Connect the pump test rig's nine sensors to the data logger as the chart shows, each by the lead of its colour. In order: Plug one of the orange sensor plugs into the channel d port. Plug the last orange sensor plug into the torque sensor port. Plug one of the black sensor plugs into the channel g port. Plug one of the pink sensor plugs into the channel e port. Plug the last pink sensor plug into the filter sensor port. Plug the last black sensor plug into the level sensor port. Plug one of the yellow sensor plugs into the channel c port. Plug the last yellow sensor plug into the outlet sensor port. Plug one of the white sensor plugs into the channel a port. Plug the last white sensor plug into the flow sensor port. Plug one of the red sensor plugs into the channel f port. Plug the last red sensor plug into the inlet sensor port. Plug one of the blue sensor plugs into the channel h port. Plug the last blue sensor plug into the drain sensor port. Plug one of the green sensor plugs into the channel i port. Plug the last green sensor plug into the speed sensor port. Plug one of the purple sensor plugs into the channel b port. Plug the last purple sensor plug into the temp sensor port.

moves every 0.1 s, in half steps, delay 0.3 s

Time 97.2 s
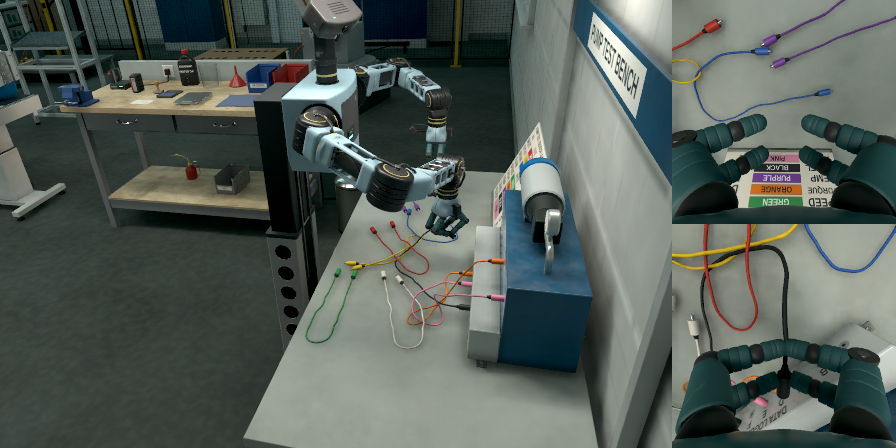C530 R567704578500600501588500548000t519496608i519506608m481512608r481488607e521632519 L574683665500600500526500596029t519523609i519477610m481477610r481523610e547623737

R418444392500460500500e389454424
R407438374499448502500e364446423
R407438363499442502500
R417446350499438502500
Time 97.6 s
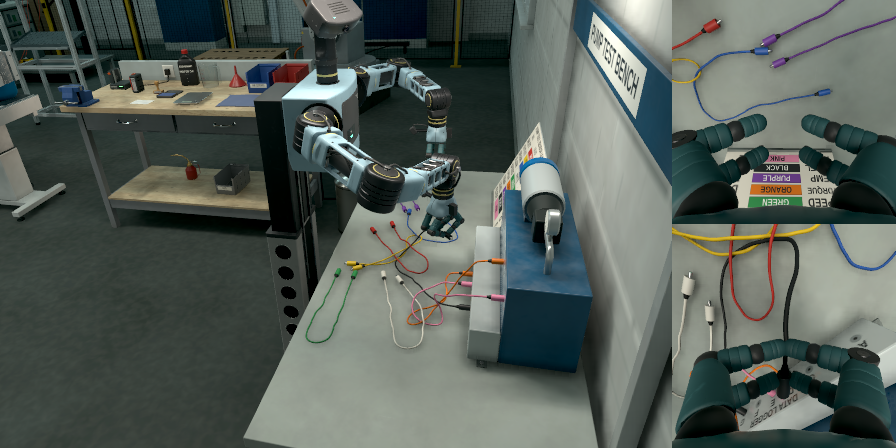C530 R559698567500600501581499558000t519496608i519506608m481512608r481488607e510628510 L574683665500600500526500596029t519523609i519477610m481477610r481523610e547623737

R433456340500436504500
R458472330498436503500
R483486326498438503500
R519502329499444502500
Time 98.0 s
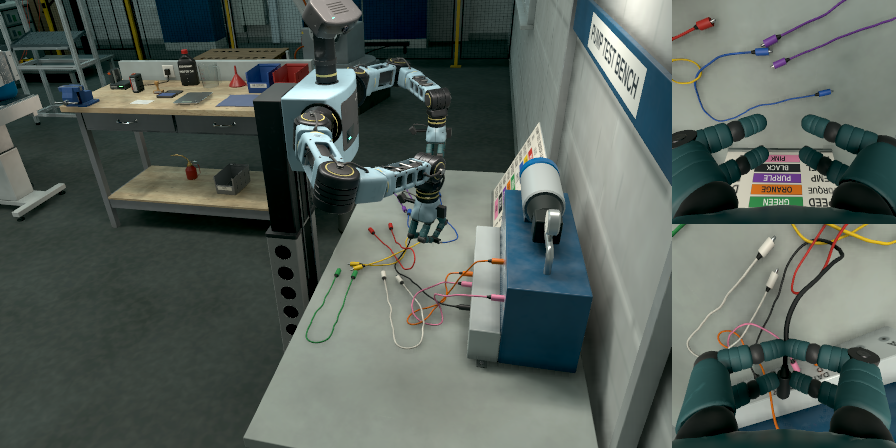C530 R546689544500600501557499582000t519496608i519506608m481512608r481488607e484621500 L574683665500600500526500596029t519523609i519477610m481477610r481523610e547623737

R550514339499452502500
R582522363497466501500
R604526390e595510506
R603524426e603508511
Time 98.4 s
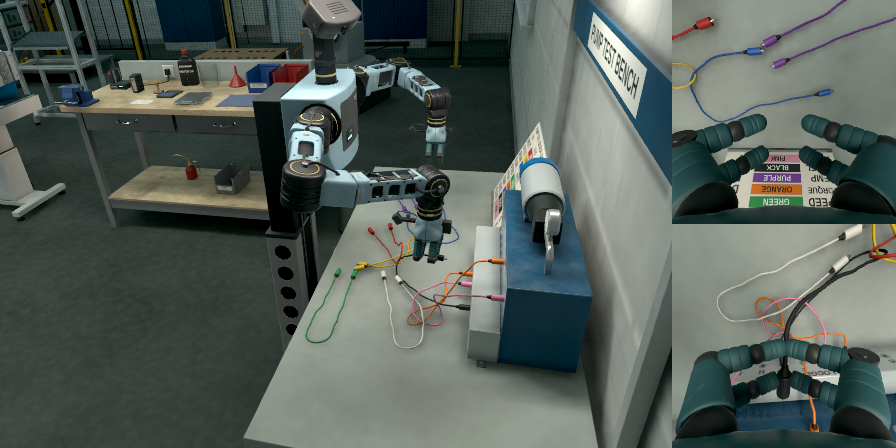C530 R546688519499600502531499595000t519496608i519506608m481512608r481488607e474619500 L574683665500600500526500596029t519523609i519477610m481477610r481523610e548623737

R588518455
R556510477
hold
hold
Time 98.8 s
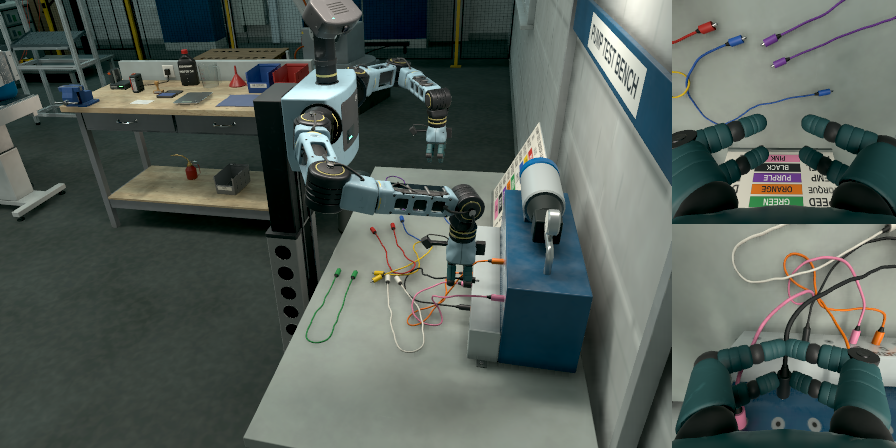C530 R564693501498600502520499598000t519496608i519506608m481512608r481488607e490621501 L574683665500600500526500596029t519523609i519477610m481477610r481523610e548623737

hold
hold
hold
hold
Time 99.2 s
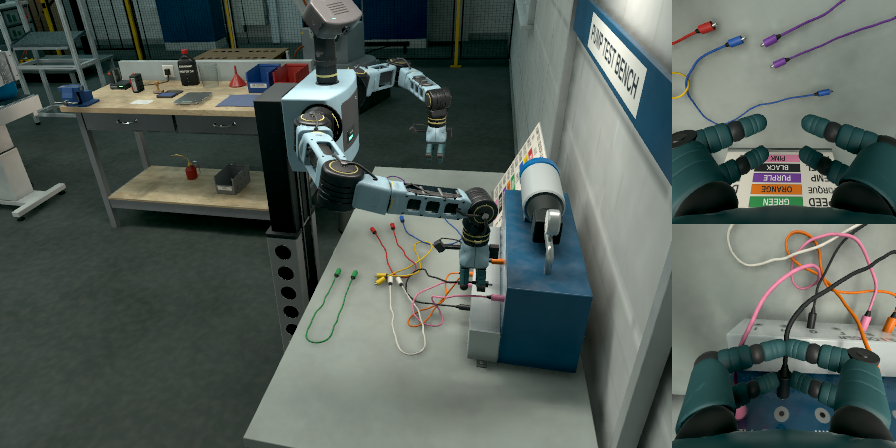C530 R567693500499600500520500598000t519496608i519506608m481512608r481488607e493621502 L574683665500600500526500596029t519523609i519477610m481477610r481523610e547623737

R499498502
hold
hold
hold
hold
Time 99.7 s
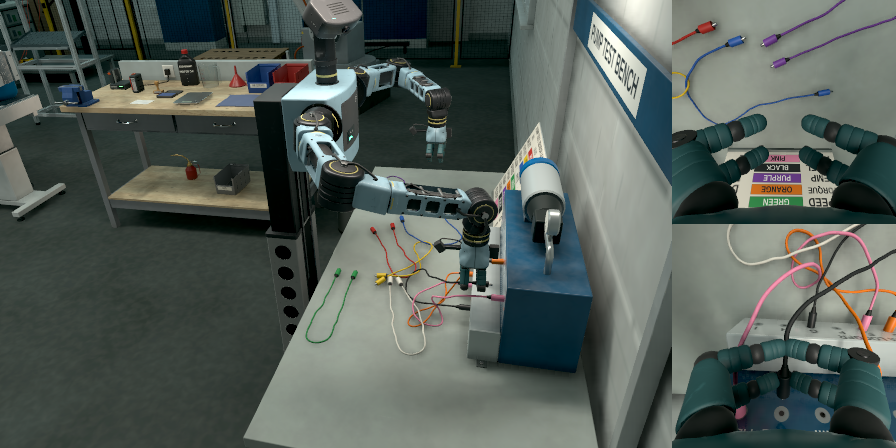C530 R567693500499600500520500598000t519496608i519506608m481512608r481488607e493621502 L574683665500600500526500596029t519523609i519477610m481477610r481523610e548623737

R499498502
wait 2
R514498497
R527498493
R533498492501498498500
R527498493
R520498493
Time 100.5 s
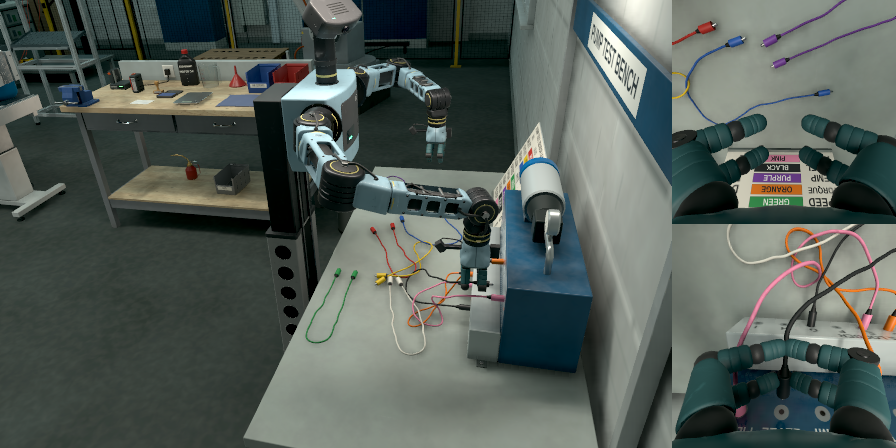C530 R569693500499600500520500598000t519496608i519506608m481512608r481488607e495621503 L574683665500600500526500596029t519523609i519477610m481477610r481523610e548623737

R517498494
R517498494
R521500496
R526500495
